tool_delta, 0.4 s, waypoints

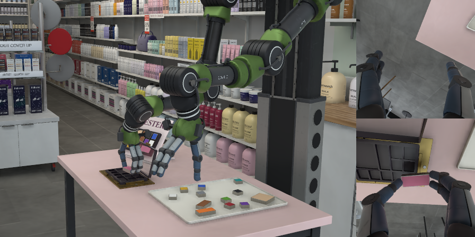R -169 513 1711, 1 100 -1, 60 -1 -80, 54, tips 0 -36 145, 12 36 147, -12 35 147. L 5 374 1201, -21 95 -21, 68 30 67, 126, tips 0 75 145, 12 -74 147, -12 -74 147. Base. Camera 1439, 0 19 98, 100 -1 0

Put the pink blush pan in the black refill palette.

R480466513501500518485t500511498i500490499m500491499 L500500500 B500500500
